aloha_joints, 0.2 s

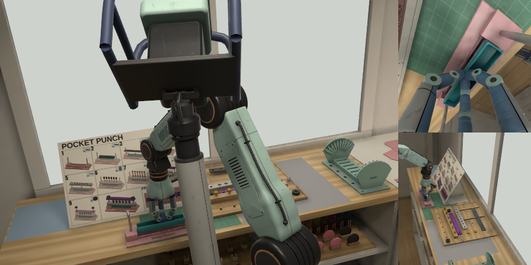R joints -15 17 103 -1 50 -153, 434 130 46, -2 3 -100, -98 19 3, 0, tips 0 -10 147, 6 5 146, -6 5 146. Torso joints 205. Base. Camera -606 444 787, 84 -38 -38, -44 -90 -7
[-0.267, 0.303, 1.805, -0.013, 0.875, -2.677, 0.00, 0.000, -0.010, 0.147, 0.006, 0.005, 0.146, -0.006, 0.005, 0.146, 0.205, 0.000, 0.000, 0.000]

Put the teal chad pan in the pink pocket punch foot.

[-0.269, 0.303, 1.810, -0.018, 0.867, -2.676, 0.00, 0.000, 0.001, 0.141, -0.005, -0.002, 0.139, 0.006, -0.003, 0.139, 0.205, 0.000, 0.000, 0.000]
